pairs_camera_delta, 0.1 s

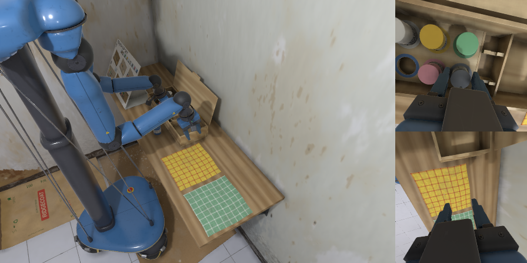R -21 10 1274, 19 62 76, 84 -50 20, 50. L -176 -133 1604, 23 59 77, 49 61 -62, 53. Base. Camera 1900, -1 -71 -71

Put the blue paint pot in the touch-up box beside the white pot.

L: position x=+0 y=-1 z=-1 rotation rx=+0.0 ry=-0.1 rz=+0.1 grip=+5 | base forward=+0 left=+0 turn_left=+0.0
